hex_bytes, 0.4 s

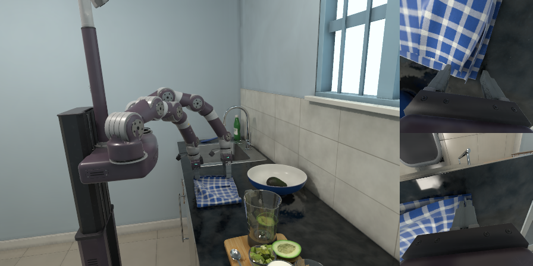R -50 575 1323, 6 98 19, -15 -17 97, 3. L 127 582 1339, 2 99 -17, -14 17 98, 70. Camera 1513, -1 24 97, 100 6 0

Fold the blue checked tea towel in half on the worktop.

800800800800800800F0A7FF7E77A0800800800633
